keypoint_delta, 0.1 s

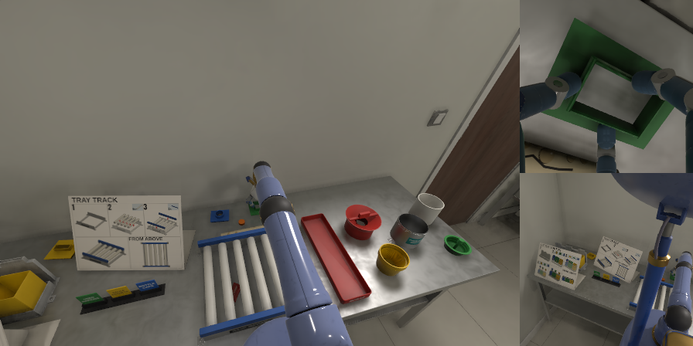R -1 777 749, -4 98 17, 98 0 20, 51, tips 0 -33 146, 29 16 146, -30 17 145. Base. Camera 828, 0 61 79, 100 0 0

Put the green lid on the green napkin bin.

R500493500514501503486501497t500508497i486496496m514492496 B500500500
